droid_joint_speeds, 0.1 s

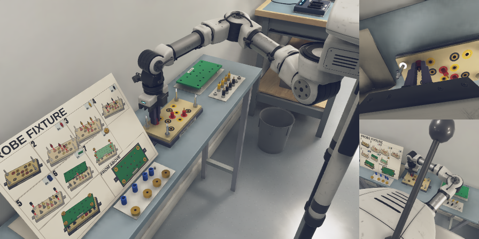R joints 31 101 -92 105 -80 85 -106, 697 184 43, 0 0 -100, 0 -100 0, 12. Torso joints 630. Base. Camera 176 874 710, 41 -67 -61, -86 -51 -1

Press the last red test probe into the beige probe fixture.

[-0.01, 0.00, -0.03, -0.02, -0.02, 0.01, -0.01, 0.77, 0.003, 0.000, 0.000, 0.00]
